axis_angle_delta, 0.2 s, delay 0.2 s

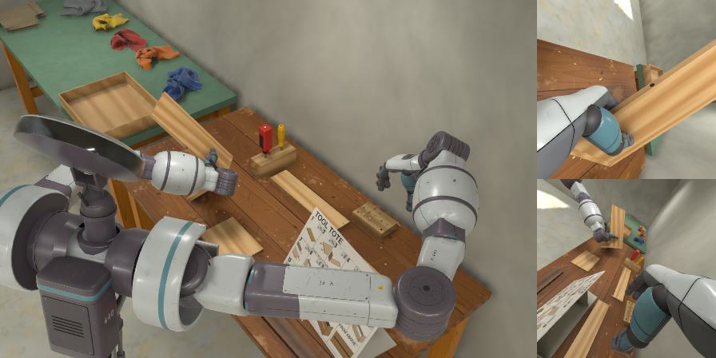R 578 -604 434, -1 -1 -100, 64 77 -1, 88, tips 21 4 153, 30 112 155, 6 112 154. L 874 112 204, 98 17 -2, 15 -78 61, 8, tips 21 -44 153, 30 -72 155, 6 -72 153. Base. Camera -616 -596 1500, 72 23 -66, 29 -96 -1

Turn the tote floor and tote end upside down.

right position: 0.0 0.0 0.0; gripper: 8.9; thumb: 0.0 0.0 0.0; index: 0.0 0.0 0.0; middle: 0.0 0.0 0.0
left position: 0.4 -3.0 -1.5; rotation: 0.99 0.09 0.05 8.3; gripper: 0.0; thumb: 0.1 -4.3 -2.2; index: 0.0 3.7 -1.9; middle: 0.1 1.3 -0.6
base: 0.0 0.0 0.0
